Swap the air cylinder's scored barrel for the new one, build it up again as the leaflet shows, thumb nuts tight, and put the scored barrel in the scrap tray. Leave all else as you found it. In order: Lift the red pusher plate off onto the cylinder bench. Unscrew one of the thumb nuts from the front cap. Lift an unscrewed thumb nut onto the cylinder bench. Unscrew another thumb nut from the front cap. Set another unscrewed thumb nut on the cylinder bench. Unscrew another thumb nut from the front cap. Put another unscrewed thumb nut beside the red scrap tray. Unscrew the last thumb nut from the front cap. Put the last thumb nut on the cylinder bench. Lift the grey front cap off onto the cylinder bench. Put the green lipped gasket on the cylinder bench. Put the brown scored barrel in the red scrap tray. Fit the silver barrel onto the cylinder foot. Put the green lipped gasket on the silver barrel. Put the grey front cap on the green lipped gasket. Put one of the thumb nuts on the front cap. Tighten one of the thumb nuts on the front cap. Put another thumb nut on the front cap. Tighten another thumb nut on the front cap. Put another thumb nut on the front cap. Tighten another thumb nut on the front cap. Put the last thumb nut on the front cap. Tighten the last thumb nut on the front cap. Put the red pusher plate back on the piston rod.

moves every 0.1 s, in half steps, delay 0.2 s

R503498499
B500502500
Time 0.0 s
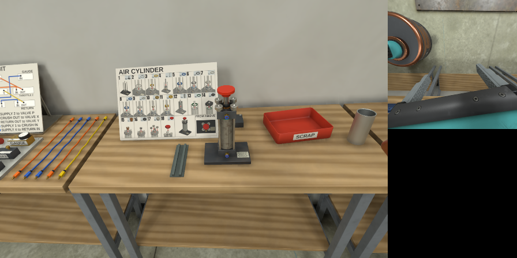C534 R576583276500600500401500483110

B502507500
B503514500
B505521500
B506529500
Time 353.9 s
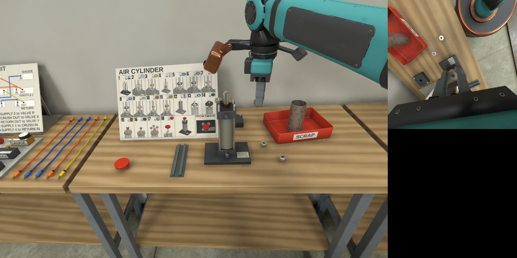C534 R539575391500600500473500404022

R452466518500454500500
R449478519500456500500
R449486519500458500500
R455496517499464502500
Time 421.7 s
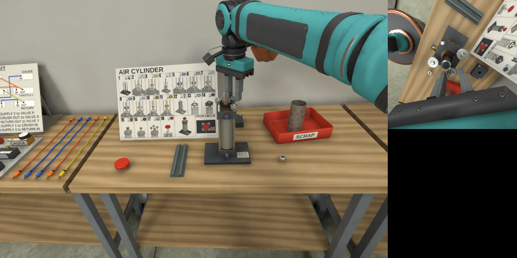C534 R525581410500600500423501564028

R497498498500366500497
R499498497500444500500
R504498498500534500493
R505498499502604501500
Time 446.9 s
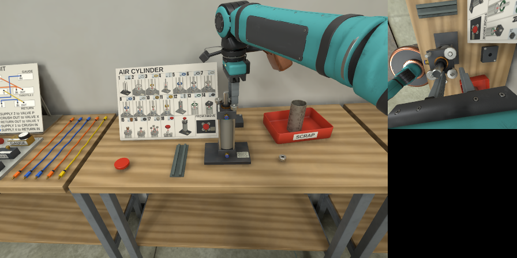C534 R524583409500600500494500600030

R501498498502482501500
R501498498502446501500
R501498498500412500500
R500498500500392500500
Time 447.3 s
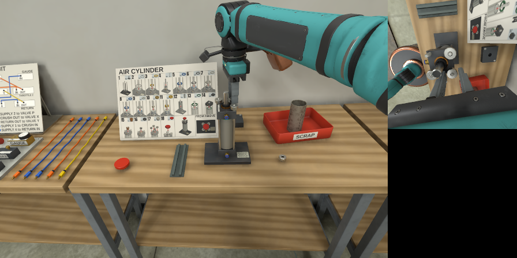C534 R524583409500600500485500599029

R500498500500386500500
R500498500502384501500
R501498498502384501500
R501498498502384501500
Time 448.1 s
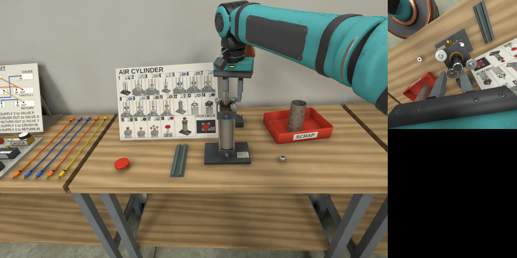C534 R524583409500600500403500525029

R501498498502498501471
hold
hold
R501498498500500500500
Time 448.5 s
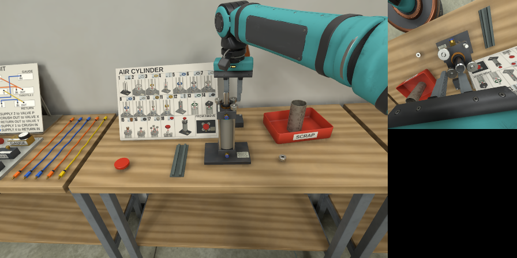C534 R524583409500600500402500521024

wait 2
R501498498500536500500
R501498498500572500500
R501498498500604500500
R500498496500614500500
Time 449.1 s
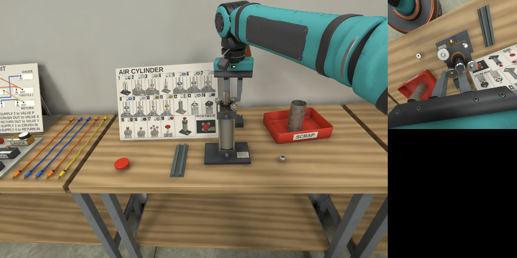C534 R524583409500600500406500535024

R500498496500616500500
R499498497500620500500
R501498498500620500500
R501498498500614500500
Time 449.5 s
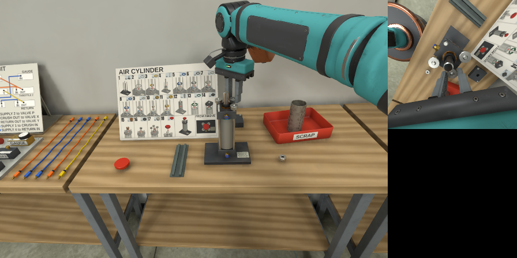C534 R525583409500600500445500583024

R501496498500582500500
hold
hold
hold
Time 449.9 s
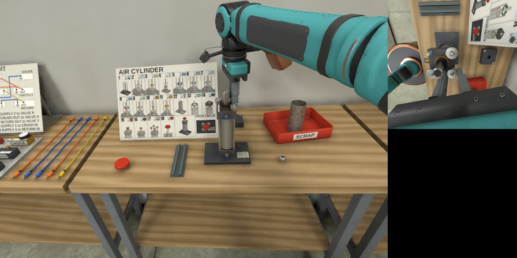C534 R525583409500600500492500600023

R501498498500504500500
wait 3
R501498498500502500510
R501498498500502500507
hold
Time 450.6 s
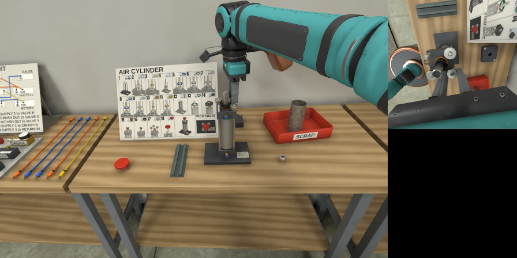C534 R525583409500600500494500600027

hold
R501496498
hold
hold
R501498498
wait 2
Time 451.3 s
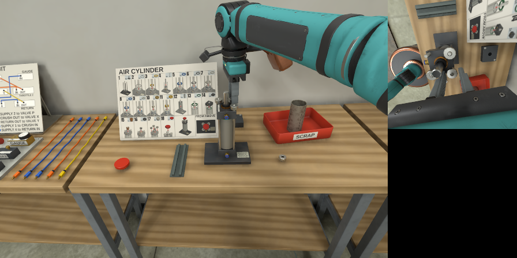C534 R525583409500600500495500600030

R501476498
R501452498
R501436498
R502436497500500500506
R508454495500496500500
R515478490500488500500
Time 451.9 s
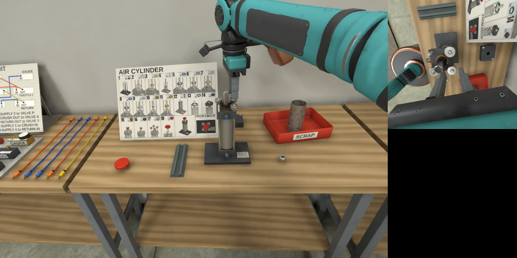C534 R525576409500600500495500600030

R527504486500478500500
R540522480500468500500
R548534477500462500500
R553540473500456500500
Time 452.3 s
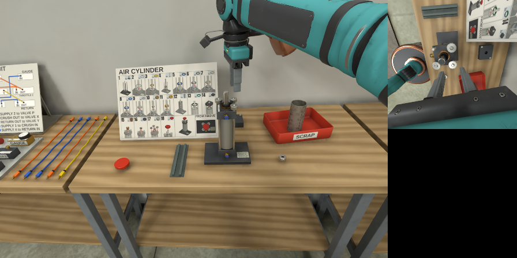C534 R527573408500600500487500599036

R556546473500454500500
R556548473500452500500
R556550473500452500500
R553550473502452501500
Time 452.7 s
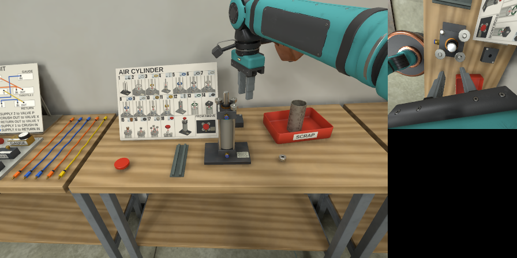C534 R535580404500600500464500593036

R553552473502452501500
R553552473503452499500
R552554475501450498500
R550554474501450498500
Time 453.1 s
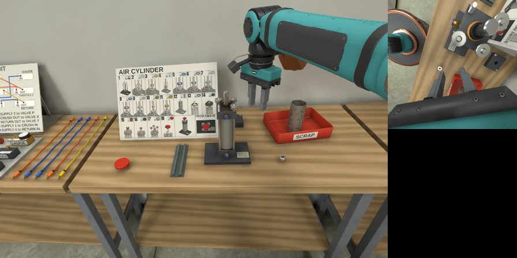C534 R544588400499600500440500580036

R549556476500452500500
R549556476500452500500
R547558476500452500500
R546560478501452498500
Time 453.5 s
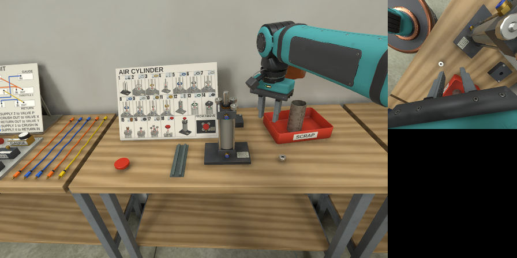C534 R552598396500600500420500560036

R543562479501452498500
R540562480500452500500
R536562482500452500500
R531562483502456501500
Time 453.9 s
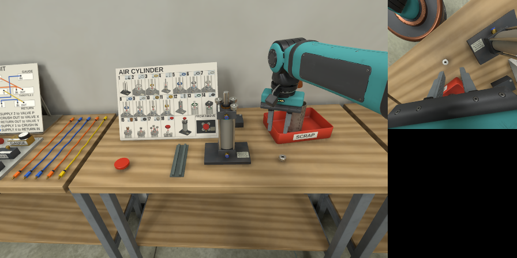C534 R559608393500600500407500537036

R522554487502462501500
R512542491502472501500
R506526494500482500500
hold
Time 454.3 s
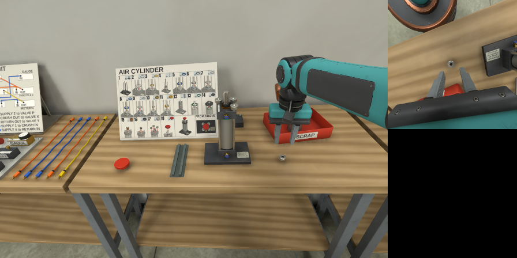C534 R564618391500600500401500513036

hold
hold
hold
hold
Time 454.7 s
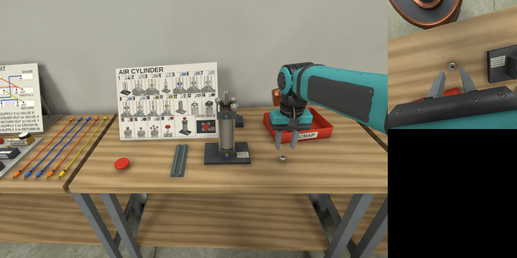C534 R564620390500600500400500508036

hold
R500514500
R501530498
R501548498
R501556498
R499554497
R499544497
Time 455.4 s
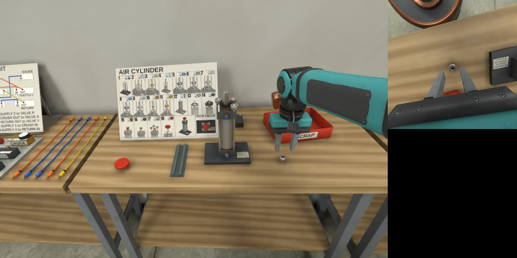C534 R564625391500600499400500508036

R499526497
R501512498
hold
R501500498501500498464
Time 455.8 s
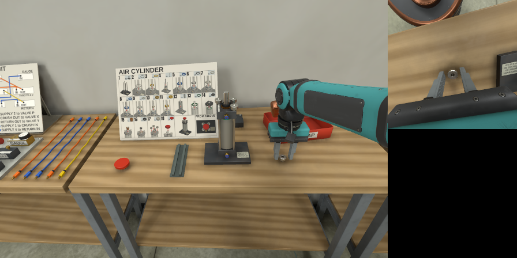C534 R564632390500600500400500508036

hold
hold
hold
hold
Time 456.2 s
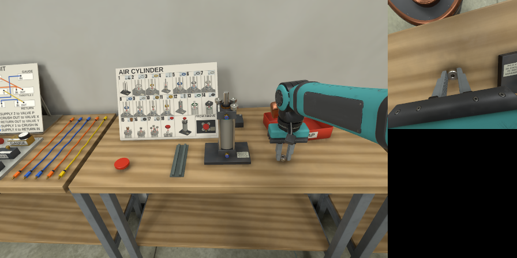C534 R564633390500600500400500508022

hold
R501476498
R498450499
R493416496502496501500
R486392492502494501500
R471378485500490500500
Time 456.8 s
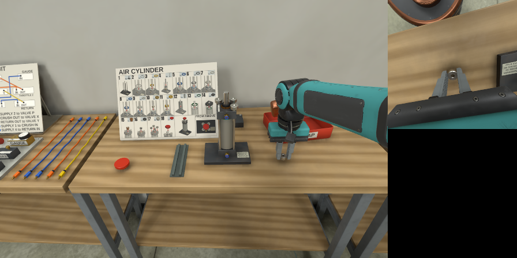C534 R564628390500600500400500508022

R457372479500488500500
R440374476499488502500
R426378475499488502500
R414384477499488502500
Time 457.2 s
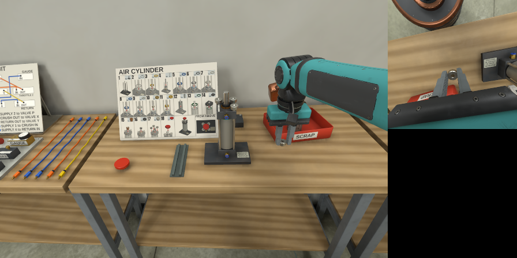C534 R559610389501600501400501502022

R404390482500488500500
R394398491499486502500
R389404499499486502500
R385412513499488502500
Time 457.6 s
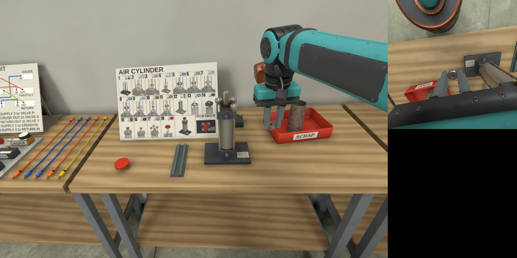C534 R546591385501600501400501495022

R383418528499488502500
R385426541499488502500
R392436552499488502500
R409450551499490502500
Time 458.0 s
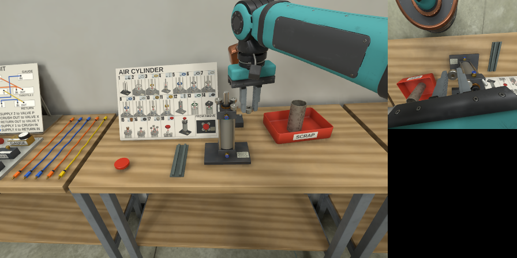C534 R528577388500600501401500488022

R432464544500492500500
R459478527
hold
hold
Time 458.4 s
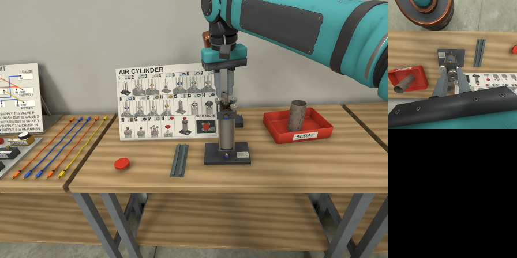C534 R513569396500600500402500483022

R500498500
hold
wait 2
R503516499
R503534499
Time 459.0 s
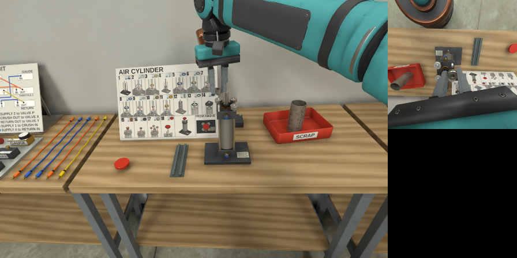C534 R512569397500600500402500482022

R503544499
R503544499
R501538498
R501532498
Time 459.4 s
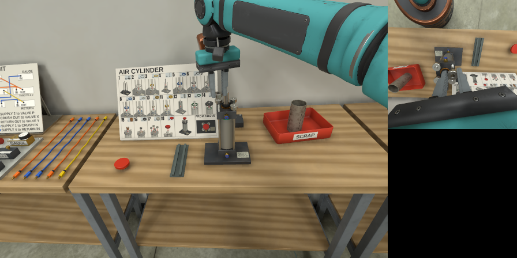C534 R512574397500600500402500482022

R501528498
R501526498
R501518498
hold
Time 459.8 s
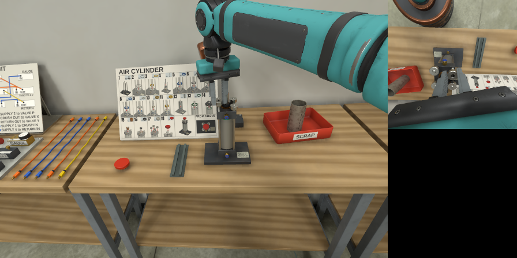C534 R512580397500600500402500482022

hold
hold
R500498500499544502504
R498498499499590502500
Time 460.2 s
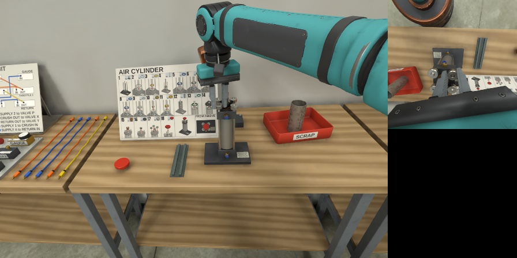C534 R512581397500600500402500482022

R496498500500628500500
R496498500500642500500
R496498502500646500500
R496498502500648500500
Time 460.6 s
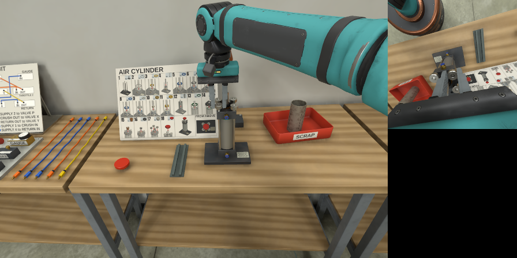C534 R512581397500600500404500529022

R496498502500650500500
R498498503501650498490
R498498503500650500500
R500498504500640500510
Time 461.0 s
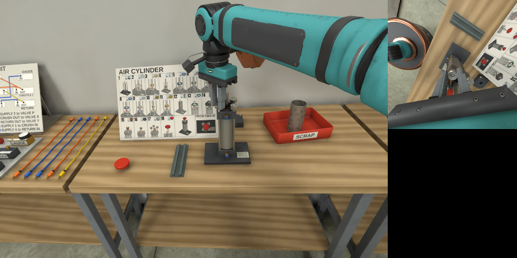C534 R511581398500600500456500590022

R499498502500568500506
R500498500500476500500
R502498497500402500500
R503496495500366500500
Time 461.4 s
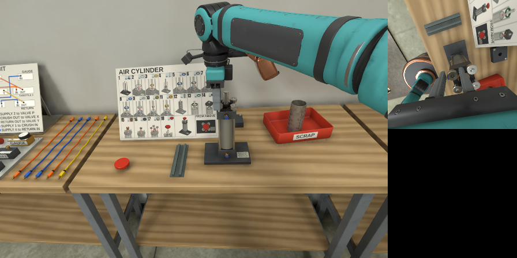C534 R511582399500600500517500599028

R504496493500354500500
R504496493500350500500
R506498494502350501500
R506498494502350501500
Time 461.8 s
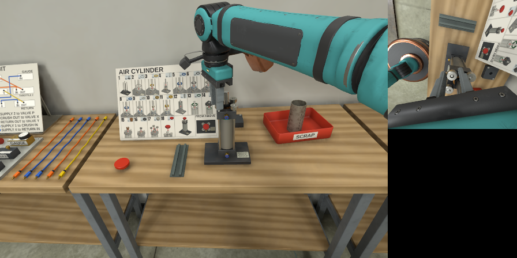C534 R511581398500600500449500586028

R507498497502354501500
R507498497502362501497
R504498498502428501500
R501498498502514501493
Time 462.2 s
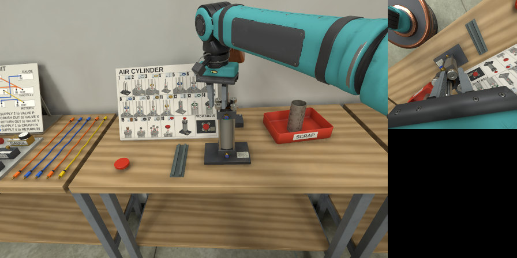C534 R511581398500600500402500520027

R498498499500590500500
R496498500500630500500
R496498500500646500500
R495498501500650500492
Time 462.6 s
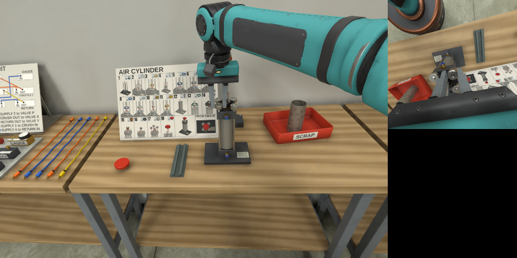C534 R512581398500600500403500524024

R496498502500650500500
R495498504500650500500
R497498505500650500500
R497498505500646500507
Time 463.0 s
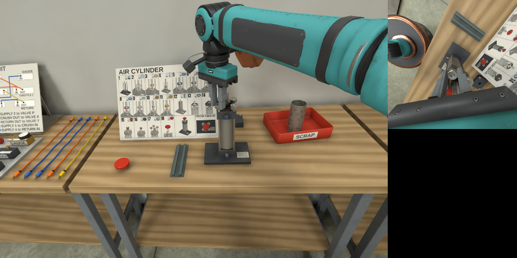C534 R511581398500600500452500588024

R498498503500584500500
R497498501500494500510
R499498497500414500505
R502496492502370501500
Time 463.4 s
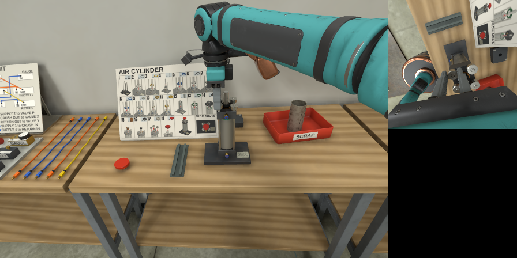C534 R511582399501600500517500598033

R505496491501354503500
R504496493502352501500
R505498496500350500500
R505498496500350500500
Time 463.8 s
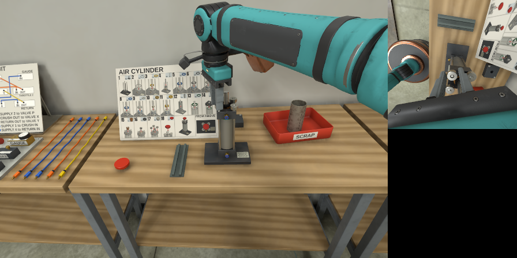C534 R511581398500600500452500588029

R507498497500352500500
R507498497502356501496
R505498496502412501500
R501498498502498501500
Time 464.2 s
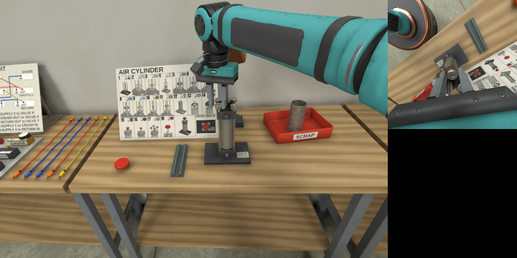C534 R511581398501600499403501524027

R498498499502578501493
R496498500500626500500
R496498500500644500500
R496498500500650500500
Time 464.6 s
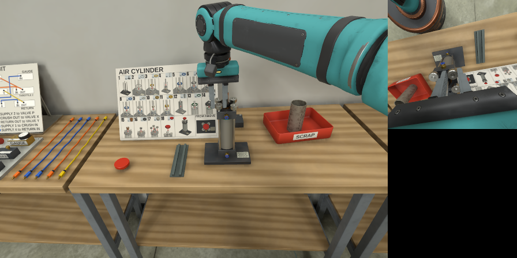C534 R512581398500600500402500521023

R495498501500650500494
R496498502500650500500
R496498502500650500500
R497498505500650500500
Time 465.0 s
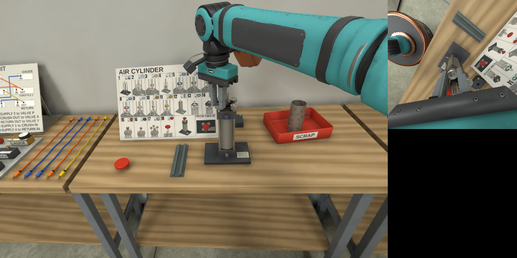C534 R511581398500600500448500586022

R496498502499602502490
R497498501499512502500
R497496498501428503510
R498496496501378503506
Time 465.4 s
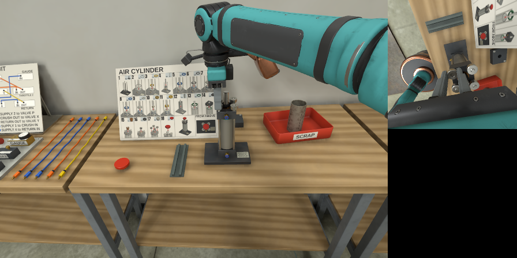C534 R511581398501600500517500599022

R498496496502358501500
R501498494502352501500
R506498494502350501500
R508498495502350501500
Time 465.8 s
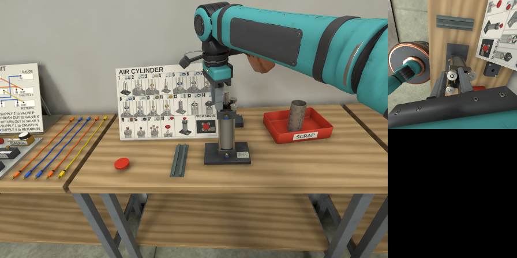C534 R511581398500600500456500590028

R507498497502352501500
R507498497502354501500
R504498498500396500497
R502498497500480500500
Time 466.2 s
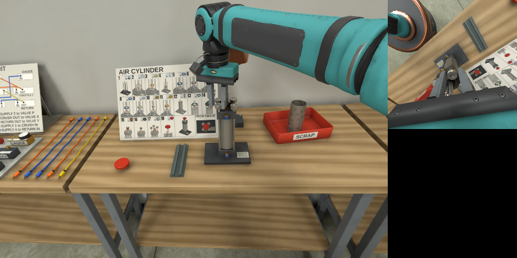C534 R511581398500600500404500528028

R499498497500564500493
R497498498500618500500
R496498500500640500500
R495498501500648500500
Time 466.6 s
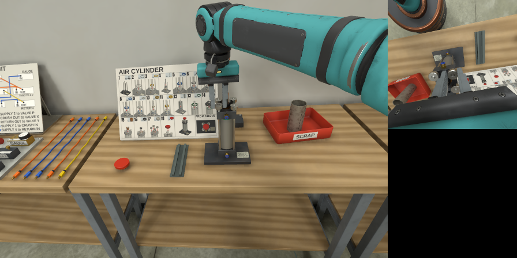C534 R512581398500600500402500517024

R496498502500650500493
R496498502500652500500
R495496504500650500500
R497496505500650500500
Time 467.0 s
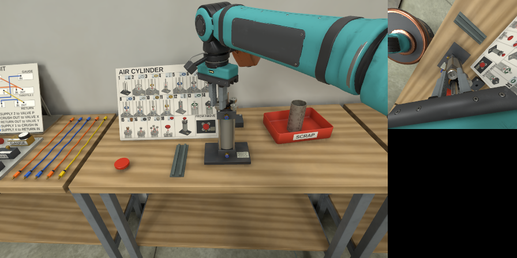C534 R511581398500600500445500583023

R498496503500616500508
R499496502500532500500
R499496497500444500510
R500496496502384501506
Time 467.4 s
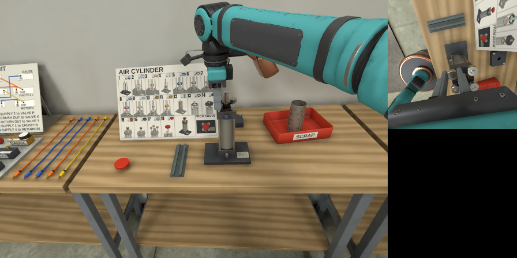C534 R511582398500600500516500599023

R502498492502360501500
R504498493502354501500
R506498494500352500500
R505498496500350500500
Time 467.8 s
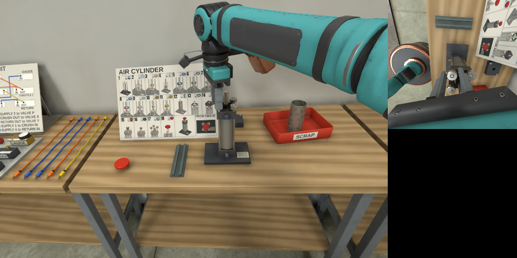C534 R511581398500600500460500591029

R505498496502350501500
R507498497502354501500
R507498497502370501500
R505498499500410500500
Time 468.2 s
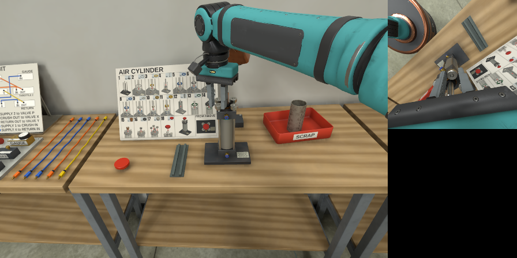C534 R511581398500600500405500531029

hold
hold
hold
hold
